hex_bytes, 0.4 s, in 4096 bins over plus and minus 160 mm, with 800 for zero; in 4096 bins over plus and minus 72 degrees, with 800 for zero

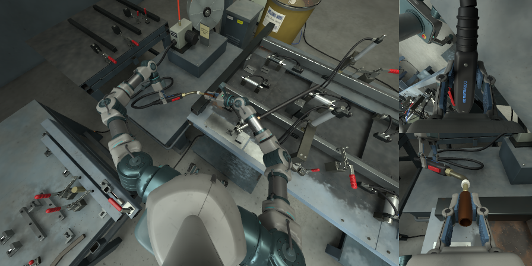R 55 670 511, -74 40 54, 59 1 81, 19. L -230 749 534, 24 89 -39, -11 42 90, 36. Base. Camera 951, 0 93 37, 100 0 0

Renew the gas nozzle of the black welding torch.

8028018B57FE7F27FAFFF800800800800800800FFF800800800
